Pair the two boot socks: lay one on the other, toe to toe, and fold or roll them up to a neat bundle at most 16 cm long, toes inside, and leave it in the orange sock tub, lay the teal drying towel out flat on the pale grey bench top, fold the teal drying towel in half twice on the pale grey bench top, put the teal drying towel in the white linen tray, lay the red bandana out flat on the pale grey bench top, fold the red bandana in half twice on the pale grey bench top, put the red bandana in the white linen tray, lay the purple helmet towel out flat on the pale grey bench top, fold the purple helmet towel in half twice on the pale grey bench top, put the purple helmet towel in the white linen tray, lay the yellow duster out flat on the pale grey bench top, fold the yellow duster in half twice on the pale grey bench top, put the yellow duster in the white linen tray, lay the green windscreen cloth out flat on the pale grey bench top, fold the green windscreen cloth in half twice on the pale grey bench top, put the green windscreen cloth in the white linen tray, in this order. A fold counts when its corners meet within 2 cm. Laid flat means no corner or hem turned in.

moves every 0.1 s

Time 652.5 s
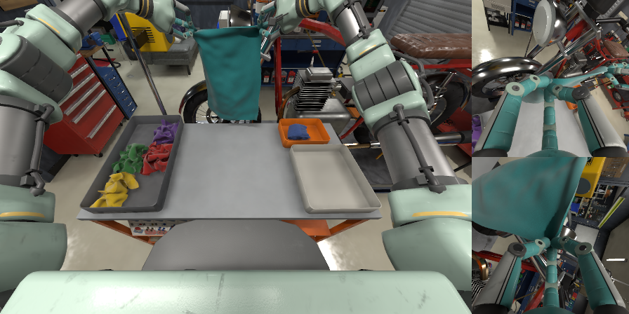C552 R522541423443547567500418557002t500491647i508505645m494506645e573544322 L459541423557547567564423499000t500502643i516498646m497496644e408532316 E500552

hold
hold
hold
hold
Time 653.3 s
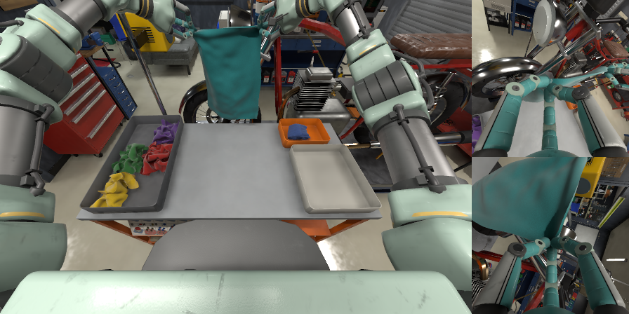C552 R522541423443547567500418557002t500491647i508505645m494506645e573544322 L459541423557547567564423499000t500502643i516498646m497496644e408532316 E500552

hold
hold
hold
hold
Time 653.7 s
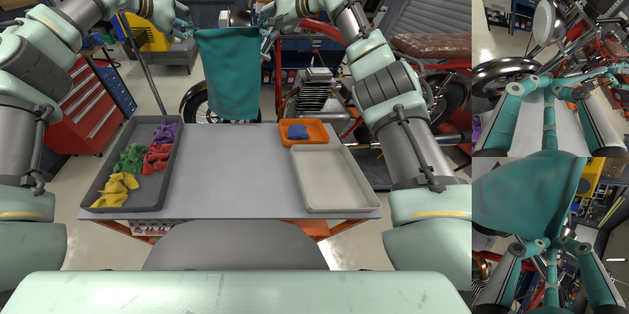C552 R522541423443547567500418557002t500491647i508505645m494506645e573544322 L459541423557547567564423499000t500502643i516498646m497496644e408532316 E500552

R500500505503501499500 L501500505503499501500
R500502514505502498500 L502501514505497501500
R499505527509504498500 L502505526509496502500
R499510535512506497500 L502510533512494503500
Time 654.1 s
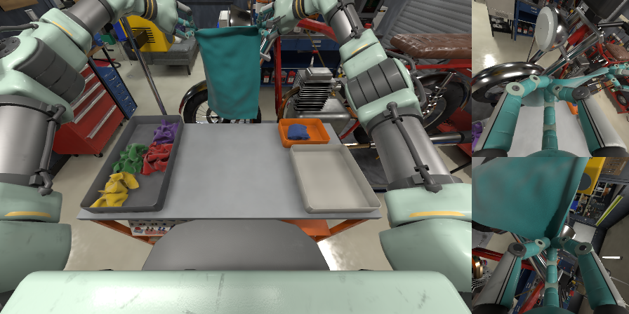C552 R522542430445544571500415553002t500491647i508505645m494506645e569543323 L459542429555544571565424496000t500502643i516498646m497496644e412533319 E500552

R500518535515507496500 L502518534515493504500
R500525528516508496500 L501526528516491505500
R501534515513507497500 L500534517513493504500
R501540504508505498500 L499541506508495503500
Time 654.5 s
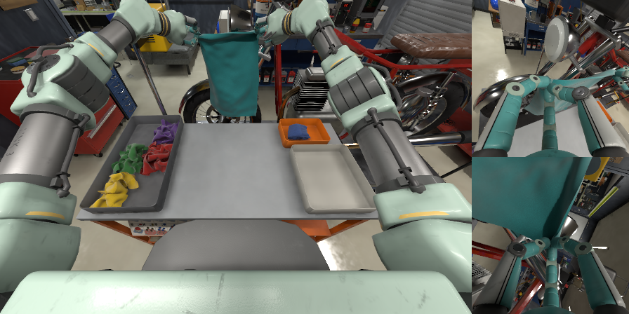C552 R522551439452534581500408539002t500491647i508504645m494506645e563547324 L459551439547534581569429490000t500502644i515498646m497496644e418540321 E500552

R501544497504504499500 L499545498503497501500
R501546494501502499500 L500546494501498501500
R501544489497501500500 L501544490498499501500
R501538483494499501500 L501539484496501502500e491515498
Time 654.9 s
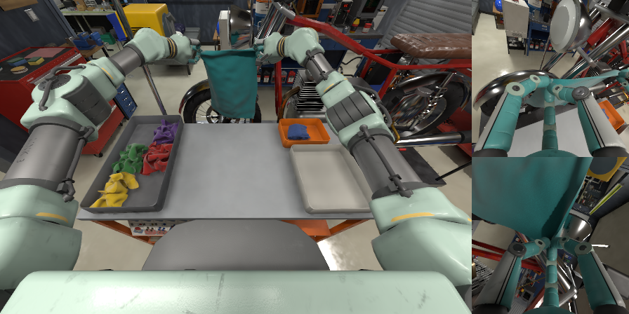C552 R522566439455534582500408539002t500491647i508504645m494506645e567560324 L459566439545535583571430491000t500502643i515498646m497496644e414548321 E500552

R501528472491498501500 L501528472493504502500e480502493
R502519461489497501500 L501518460492506503500
R502513453489496501500 L500512452491507503500
R501512450489496501500 L500513449492507504500
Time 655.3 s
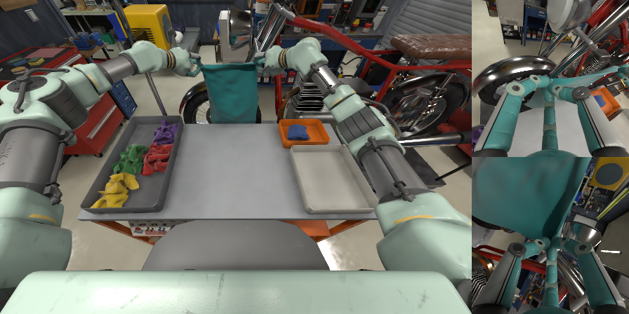C552 R522574427452543576500413549002t500491647i508504645m494506645e576567320 L459575427548543576572431493000t500502644i515498646m497496644e404547317 E500552

R501516451490496501500 L500516451493507505500
R500519454491496500500 L501518454495507506500
R501523457491497499500 L501521456497508507500
R501526458492497499500e525511487 L502524457497508508500
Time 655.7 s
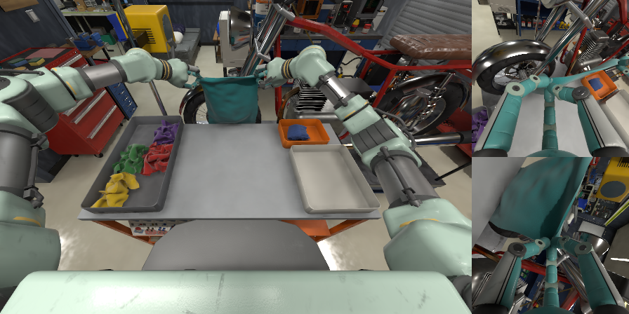C552 R522581413449550570498418557002t500491647i508504645m494506645e587573316 L459582413551550570576436491000t500502644i515498646m497496645e394544311 E500552

R502526458492497499500e524511486 L502526458497508508500
R501527457493497499500 L502527458497508508500
R501526458493497499500 L501527459498508508500e486503490
R500526460493497498500 L501527459498508507500e487503490
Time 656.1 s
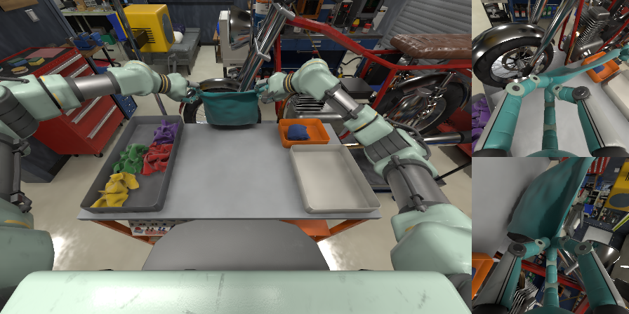C552 R523590400448556564495423563002t500491647i508504645m494506644e595576310 L459590400552556564580442485000t500502644i515498646m497497645e387544307 E500552

R500527461493497498500 L501528459498508507500
R501525462493497498500 L503526461497507507500
R501518472 L502518472498505505500
R501508484 L503508484499503503500
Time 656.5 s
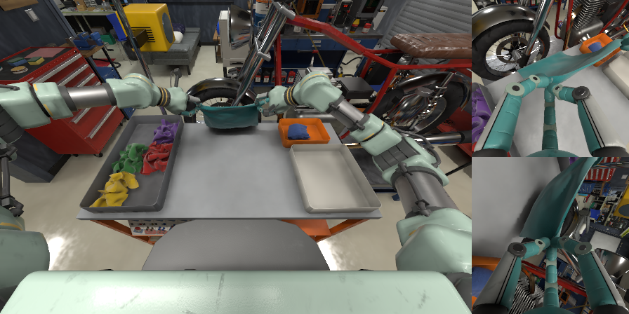C552 R523596390447561559492427568002t500491647i508504645m494506644e601579306 L459597390553561559583447481000t500503644i515498646m497497645e383544303 E500552

L501502493
hold
hold
hold
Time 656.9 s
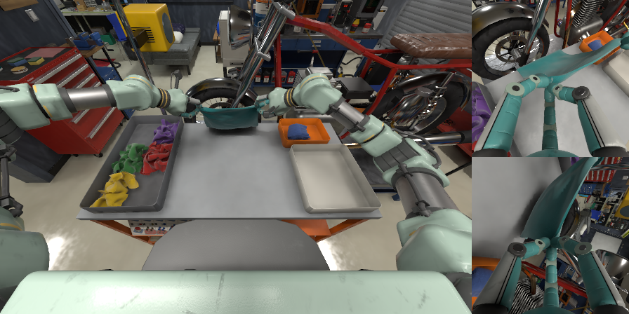C552 R523597388447561559492428569002t500491647i508504645m494506644e601579306 L459598389553562559583448480000t500503644i515498646m497497645e382545303 E500552

hold
R501507486498499499500m521486483 L501508485500503503500
R501515473497498497500 L501517472499505505500
R501524463496498496500 L501525461499507507500
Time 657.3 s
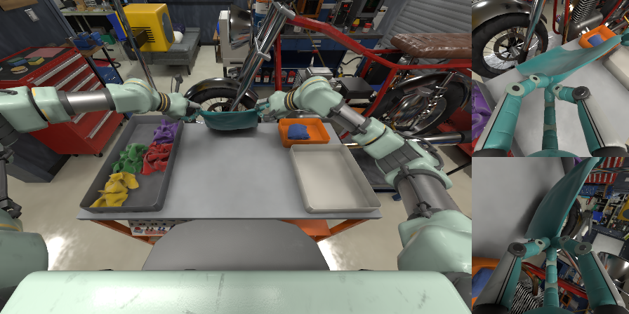C552 R523600384448564557490429570002t500491647i508504645m494506644e603580304 L459602384552564557584451478000t500503644i515498646m497497645e381545301 E500552

R500525460496498496500 L502526458499507508500
R501527459495498496500 L501526458499507508500
R500527460495497496500 L501526458499508508500
R501528460495497496500 L500527458499508508500
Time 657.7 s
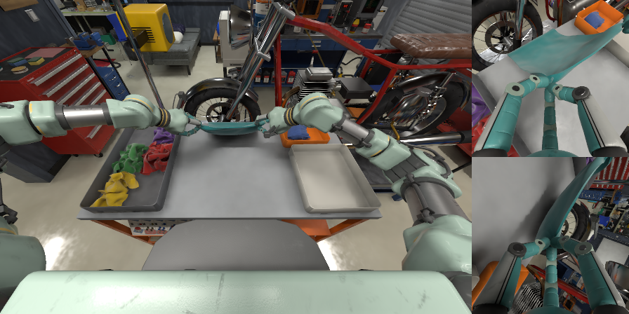C552 R523609371449569552485433573002t500491647i509504645m495506644e607583300 L459611371551569552586458471000t500503644i515498646m497497645e377548298 E500552

R500528460495497496500 L501527458499508508500e493509493
R500528459495498496500 L501527458499507508500e494509494
R500527459496498496500 L502527458499507508500
R500528459496497495500 L502527459499508508500e495520493
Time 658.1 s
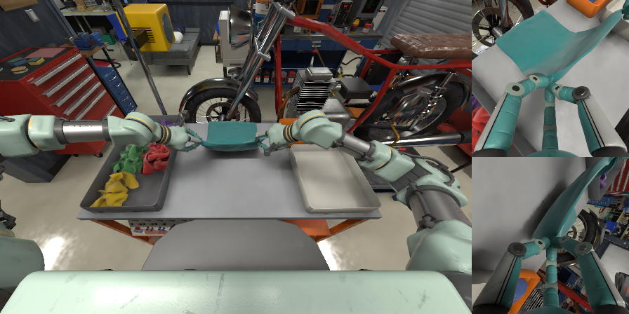C552 R523618360451573548481437576002t500491647i508504645m495505644e610586295 L459619359549573548587464465000t500503644i515498646m497497645e374552295 E500552

R500528459496497495500 L502527460499508508500
R499527460496496494500 L501527460498507508500
R498528459496495493500 L501527460497505507500e498524494
R499528460496495493500 L501528460496504507500
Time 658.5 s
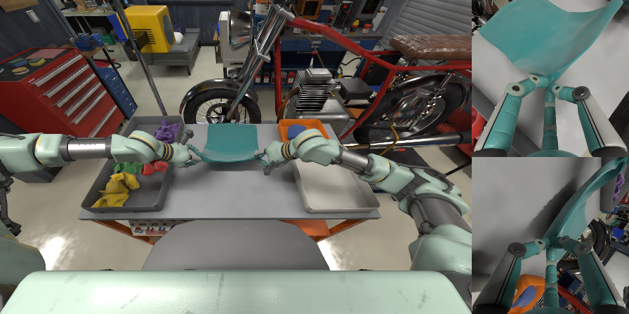C552 R523630346454578542473443577002t500491647i508504645m494505644e612590291 L459630345545579542587472459000t500503644i515497646m496497645e372560293 E500552

R501529460496494493500 L502528460496504507500e499527494
R501528461496494493500 L502527460496504507500e500526494
R501528461497494492500 L502526460496504507500e500528492
R500528460497494492500 L501527460496504506500e501528492
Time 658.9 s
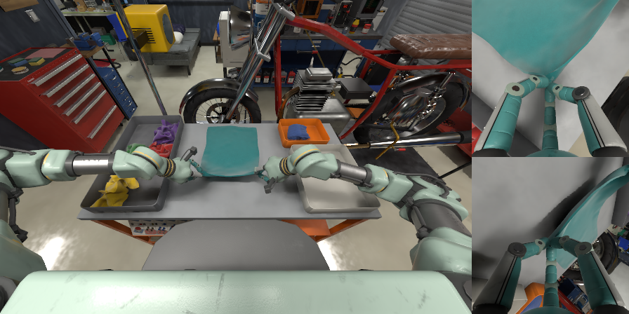C552 R523639333459584536463448577002t500491647i508504645m494505644e613594288 L459639332541584536587477456000t500503644i515497646m496497645e372568290 E500552

R500528459497494492500 L501528461496504507500e502529492
R500529460496494492500 L501528461495504508500e504529494
R499528461496494491500 L502527462495504509500e507532494
R499529462495494489500 L501528461494504510500e508537492
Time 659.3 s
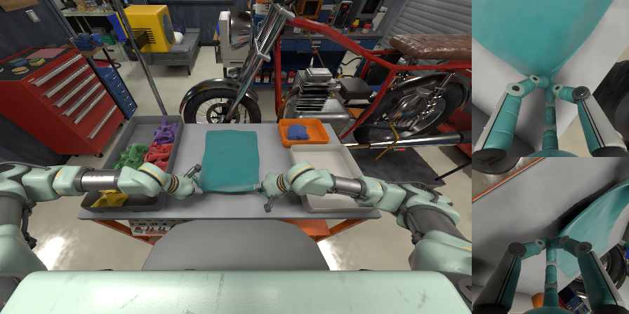C552 R523649320464589530454456577001t500491647i508504645m494505644e612598286 L459649320535589530586482453000t500503644i515497646m496497645e373578288 E500552

R499528464495494488500 L500529463494503510500e509542488
R499524469496495490500 L500525468495503509500e510540487
R500518476497497492500 L501519476496502507500e509532489
R500510484498498496500 L501511486e507519493
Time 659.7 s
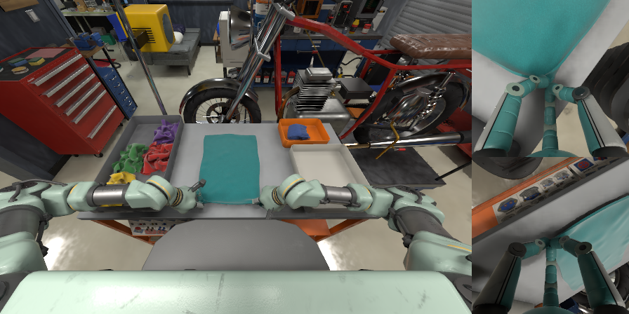C552 R523657311473593524445464576001t500490647i508503644m494505644e608603286 L459657310527593524586488451000t500503644i515497646m496497645e375590283 E500552

L501505493
Ri477488483 L501501497500500501500
hold
hold
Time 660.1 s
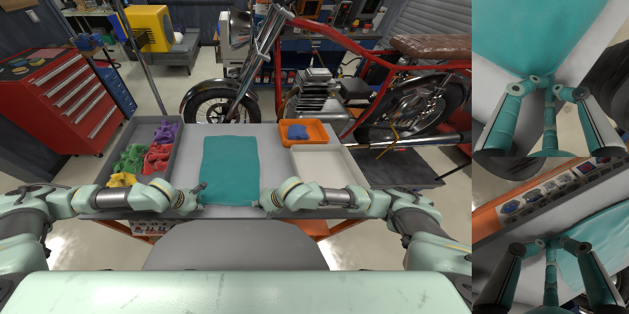C552 R523658310474594523444466576001t500490647i508503644m494505644e607603286 L459658310526594524587488451000t500503644i515498646m496497645e376593282 E500552

L500499499
hold
hold
R500499500 L499499500
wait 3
R500500499497498495500 L500500499497500503500e506507502
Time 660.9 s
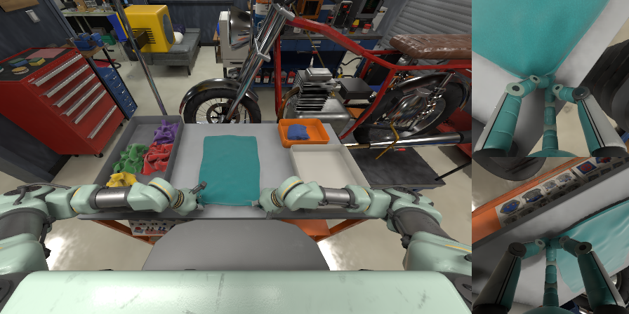C552 R523658310474594523445466576001t500490647i508503644m494505644e607603286 L459658310526594524587488451000t500503644i514498646m496497645e376593282 E500552

R500500499493497491500 L500501499495499506500e512519499
R499501500491495487500 L501502499492498508500e520535494
R500502500490495486500 L501502500492498509500e528552483
R500502499490495487500 L502501500492499508500i472510482e538567471
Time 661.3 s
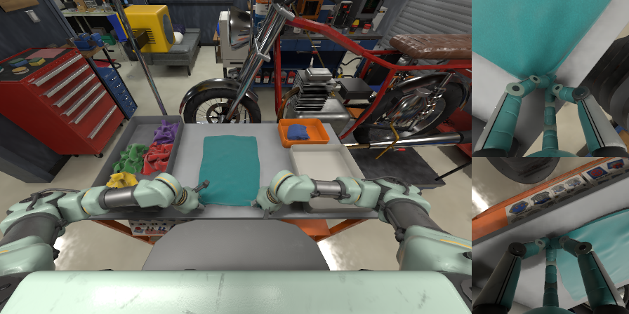C552 R523658310483598515438478575001t500491647i508503644m494505644e602601293 L459659310519597517588491453000t500503644i514498646m496497645e381601281 E500552

R501502498491496489500 L501501499494499507500e548575459
R501502498492497490500 L499501498496499505500e557575451
R501502498495498493500 L498502498e551558457
R501501498497499495500 L497502498499499502500e534535472
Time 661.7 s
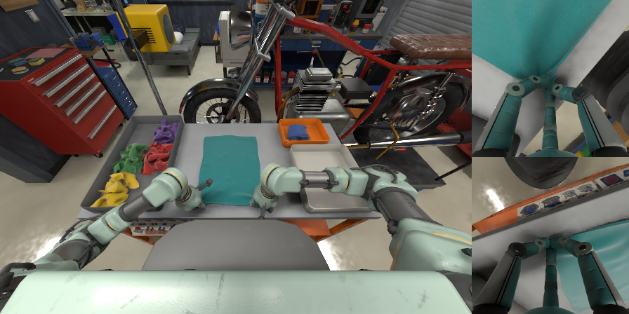C552 R523658310494600505433492574001t500491647i508504644m495505644e596598300 L459659310513598512589493454000t500503644i514498646m496497645e396624267 E500552

Le517514489
hold
hold
L500499499500500501500m522514481
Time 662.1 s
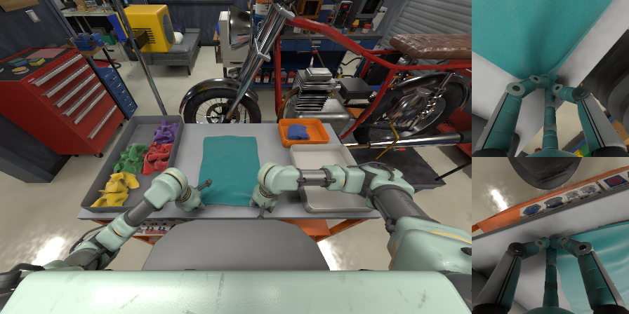C552 R523659310496600504433494574001t500491647i508504644m495505644e595597301 L458659310512599511589494455000t500503644i514498646m496497645e400628263 E500552

hold
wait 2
Ri478488484m520487484 Li473509483m521513482
Rt500512492i486493491m511492491 Lt500495495i481504490m512508490
Rt500496497i502502499m496501499 Lt500510500i496496497m495498498
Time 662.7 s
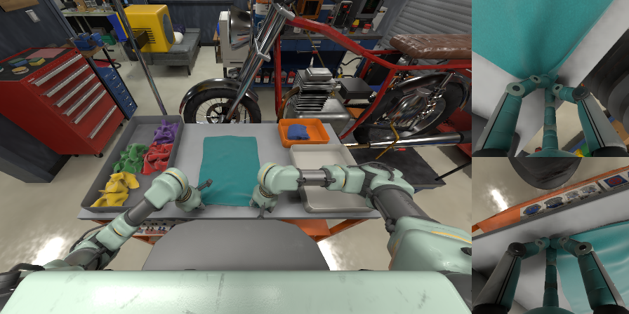C552 R523659310496600504433495574002t500490647i508504644m494505644e595597301 L458659310512599511589495455000t500503644i514499646m496497645e400628264 E500552

Rt500486499i512508502m486506502 Lt500520503i506490501m484491502
Rt500485500i514509502m485507503 Lt500521503i507488501m482490502
Ri514509503m486507503 Lt500516503m485491503
Rt500496501i506504501m494503501 Lt500505501i505496501m494496501
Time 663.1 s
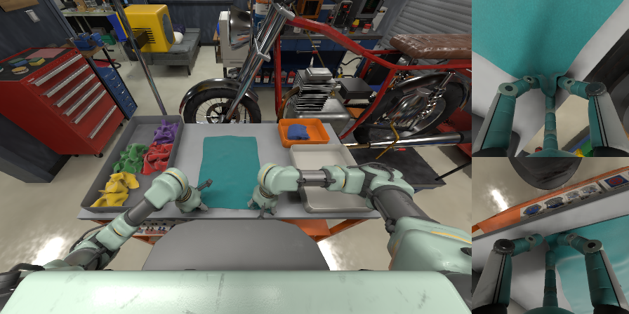C552 R523659309497600504433495574031t500476646i520511646m480511646e595598301 L458659309511599511589495455031t500524646i519488646m480489646e400628264 E500552

Ri501501500m499501500 Li502499500m499499500
Rt500501500
Ri499499500 Li500501500
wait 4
R502496497 L495499497501504500500
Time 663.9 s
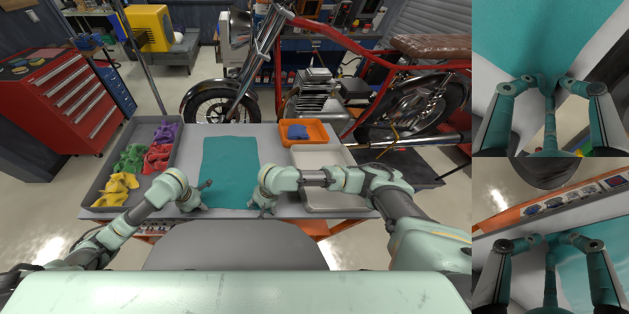C552 R523659309496600504433495574033t500475646i521512646m479512646e595598301 L458659309512599511589495455033t500525647i521488646m479487646e400628264 E500552

R504492495 L488499494501508501500
R506486494 L480499490502515501500
R507481494501500501500 L475497488502520502500e480493482
R508477495501500502500 L475496486502524502500e480493481
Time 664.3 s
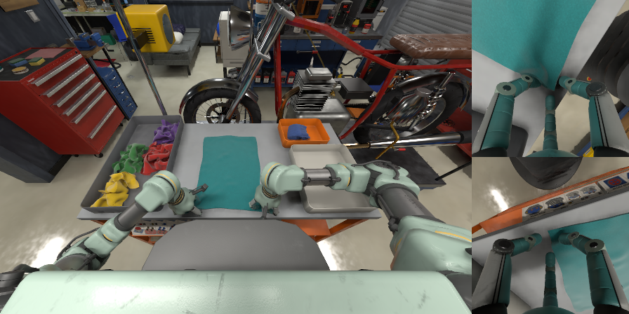C552 R525655308496600505433494574033t500475646i521512646m479512646e597595301 L452659307512599511580497440033t500525647i521488646m479487646e395626259 E500552

R508476496502500502500 L477495487503525503500
R508478497502500503500 L484494490503525502500
R508482497502499503500 L492492495503525502500
R506485498501499503500 L497489499502525502500
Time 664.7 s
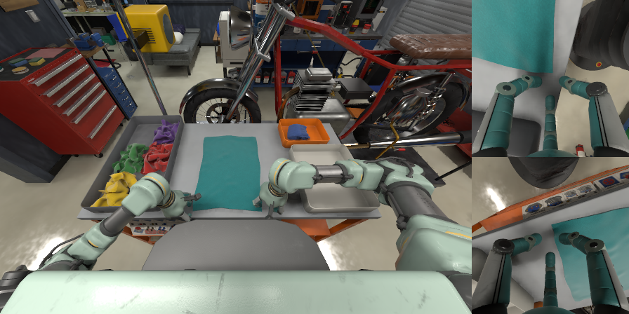C552 R528648307493599507433490574033t500475646i521512646m479512646e601591301 L447657304513599511560501420033t500525647i521488646m479487646e390624255 E500552

R505487499501499503500 L500485501503525501500e494492512
R504489499501499503500 L500481501503525501500e494491514
R504490499501499503500 L501479501503525501500e494490515
R504491499501499503500 L501478501503525501500e493487518
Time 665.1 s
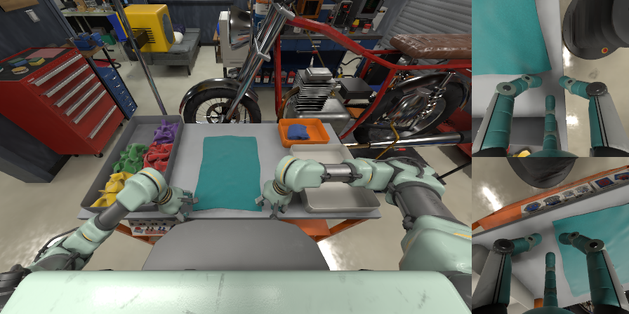C552 R529645307489599508433487573033t500475646i521512646m479512646e604589300 L447652305515598510536504407033t500525647i521488646m479487646e387621259 E500552

R503492499501498503500 L502478501502525501500e494487519
R503493499501498503500 L502480501502526501500
R503493499501499503500 L502482502502526500500
R503494499501499503500 L502486501503525500500
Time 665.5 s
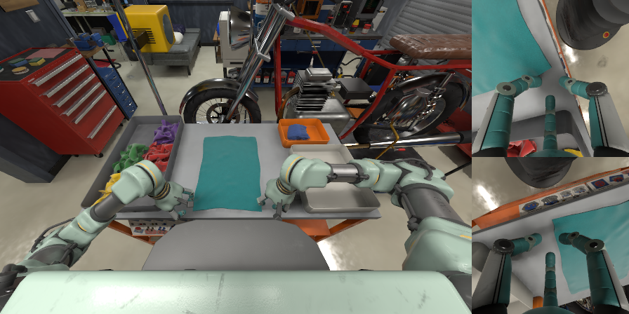C552 R530643307486599508432484571033t500475646i521512646m479512646e607588298 L447647306516598508511507401033t500525647i521488646m479487646e385617264 E500552

R502495499 L502489501503525500500
R502495499500499502500 L502491501504525501500e503500507
R502494500 L502491502504525501500e505501507
R502495500500499502500 L503492502504525501500e504500508
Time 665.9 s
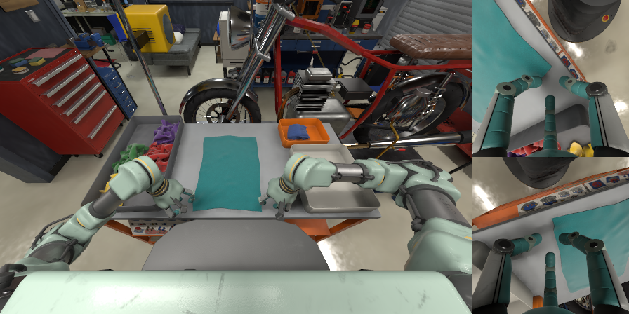C552 R530642308484598509432483571033t500475646i521512646m479512646e609587296 L448643307518598507479511403033t500525647i521488646m479488646e385616267 E500552

R502495500 L504492502504525500500e499495510
R502496500500499502500 L504494502504525500500
R502496500 L503495502504525500500
R502496501499499501500 L503496503504525501500
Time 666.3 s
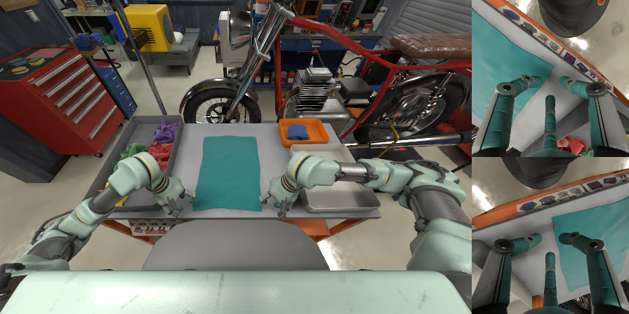C552 R531640308482598508431481570033t500475646i521512646m479512646e610587295 L449641308520598506453515413033t500525647i521488646m479488646e385614269 E500552

R501497501499499501500 L503496503504524501500
R501497501 L503497502503521501500
R501498500500500501500 L502498501502516500500
R501498499500500501500 L501499500501510500500
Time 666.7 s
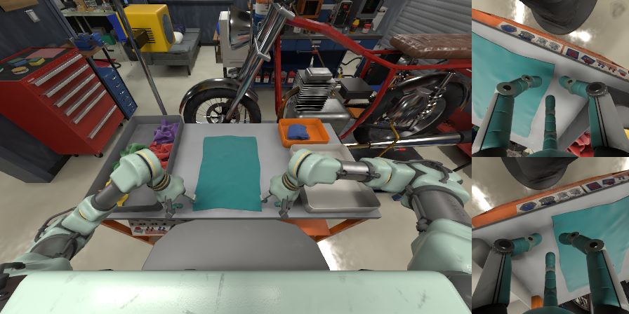C552 R531640309481598507431481570033t500475646i521512646m479512646e611586295 L450641309520598505434517427033t500525647i521488646m479488646e386614271 E500552

hold
L500499499
hold
hold
R491512498498500495500t500494500i505503500m495503500 L506511500499500506500t500505499i505497500m495497500
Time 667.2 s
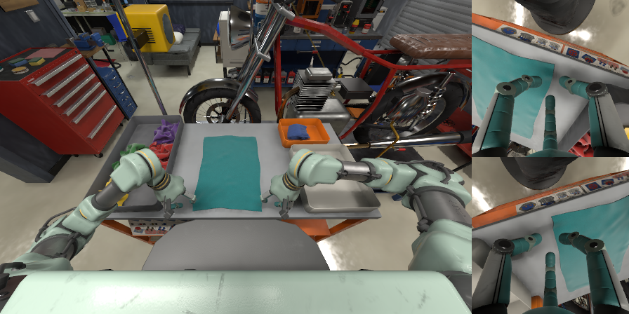C552 R531640309480598507431481570033t500475646i521512646m479512646e612586295 L450641309520598504432517428033t500525647i521488646m479487646e386614271 E500552

R481525497496501489500 L512524500497501511500e513497522
R472535496494501484500 L517535500495501515500t500505500e520496531
R471536496495502483500 L516536501494501516500m498499500e520494534
R478526497497501488500 L511526500496501512500e516495525
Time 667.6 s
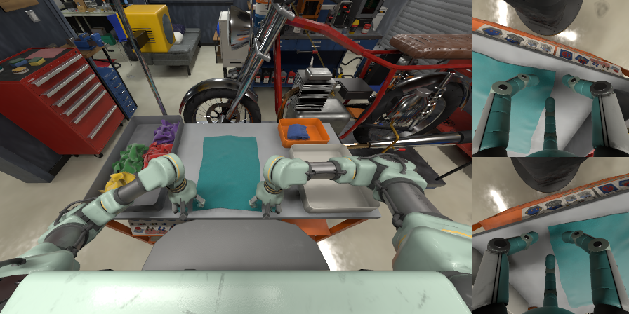C552 R524651307496600501430497571044t500470646i526515646m474515646e598590303 L455652309505600499430502429044t500530647i526485646m474485646e391614279 E500552

Le509497515
hold
hold
R501498498500500500500
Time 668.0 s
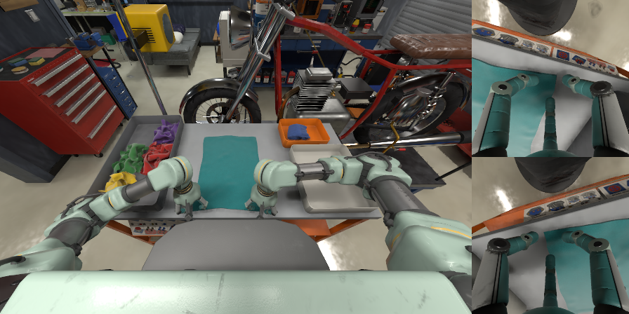C552 R522653307500600501430499572045t500470646i526515646m474515646e592592306 L456654309501600498430499429045t500530647i526485646m474485646e393613282 E500552

hold
R500499500
R499502500 L500502500
R499506499 L500506500
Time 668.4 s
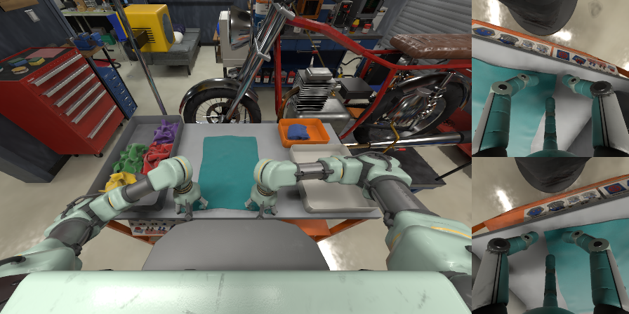C552 R522653307500600501430500572045t500470646i526515646m474515646e592592306 L456654309501600498430499429045t500530647i526485646m474485646e393613282 E500552

R500509498 L500510499
R500512498 L500512499
R500512499 L501513499
R500513499e499513492 L501513499
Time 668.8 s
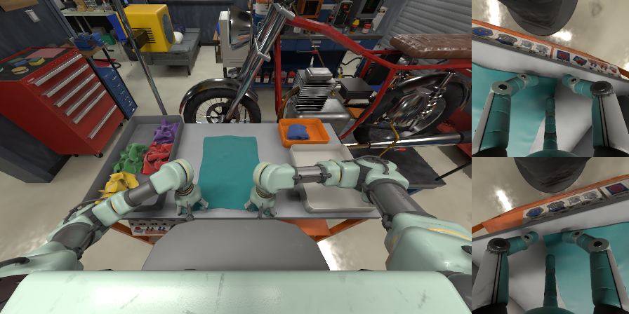C552 R522657307500600501430500572045t500470646i526515646m474515646e591595305 L455658309501600498430499429045t500530647i526485646m474485646e394616279 E500552

R500510499 L501510499500500500500
R500506499500500500500 L501506499
hold
Li500499501
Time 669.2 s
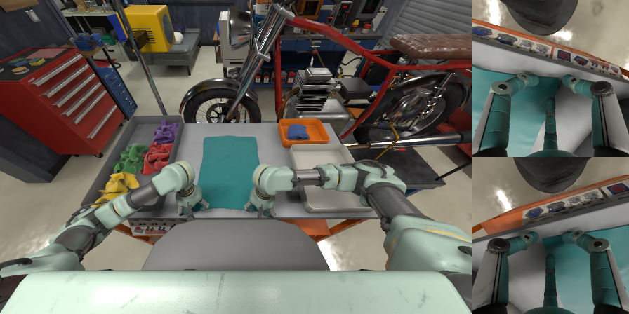C552 R522660307500600501430499572045t500470646i526515646m474515646e591597304 L456660310501600498430500429044t500530647i526486646m474486646e395618278 E500552

L500502498
Lm499499501
Rt500504500i497499500m503498500 Lt500495500i497501501m502500501
Ri496498500 Li496501501m503501501
Rt500505500m503498500 Lt500495500i496502500
Rt500505500i497498500m503498500 Lt500495500i495502500m503501501
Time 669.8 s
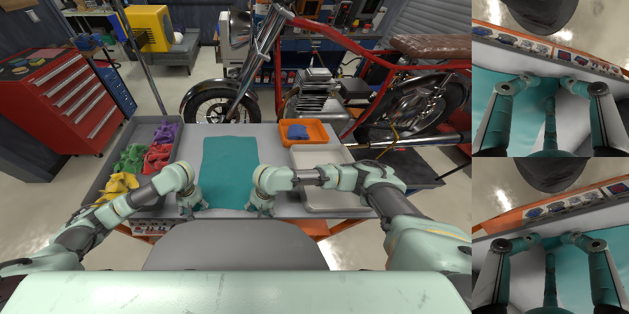C552 R522660307500600501430499572039t500473646i523514646m476514646e591597304 L456660310501600498430500429038t500526647i524487647m476487646e395618278 E500552

Rt500504500i497498500m503498500 Lt500495500i496502500m503502501
Rt500504500i497498500 Lt500495500i496502501m503502501
Rt500504501i497498501m503498501 Lt500495500i496502501m503502501
Rt500504500i497498501m503498501 Lt500495500i496502501m503502501
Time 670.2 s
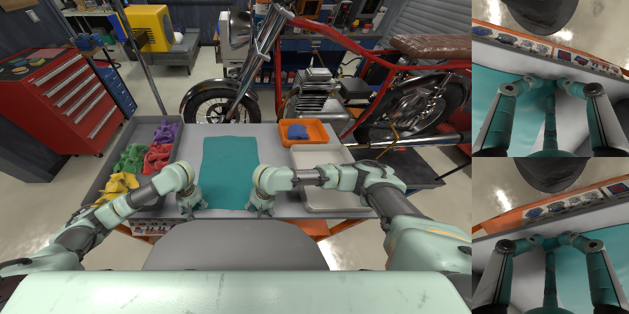C552 R522660307500600501430499572030t500479647i520511646m479512646e591597304 L456660310501600498430500429026t500520647i518490647m481489646e395618278 E500552

Rt500505500i496498501m503498501 Lt500495500i495502500m503502501
Rt500506500i495497500m504498500 Lt500494500i495502500m504502501
Rt500505500i495497500m505497500 Lt500494500i495503500m504502500
Rt500505500i494497499m505497500 Lt500494500i495503500m504502500
